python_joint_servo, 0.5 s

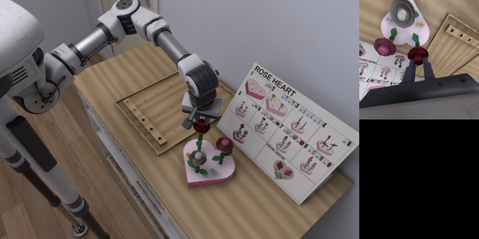R joints 8 105 89 109 87 97 48, 504 -403 212, 25 7 -96, -27 96 0, 20. Torso joints 689. Base. Camera 3 -637 858, 55 35 -76, 54 -84 0
arm.servo_j([0.139, 1.824, 1.547, 1.906, 1.520, 1.690, 0.829])
arm.gripper.move(0.020)
torso.move(0.689)
base.move(0.000, 0.000, 0.000)

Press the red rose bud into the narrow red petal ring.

arm.servo_j([0.139, 1.823, 1.549, 1.904, 1.519, 1.688, 0.830])
arm.gripper.move(0.000)
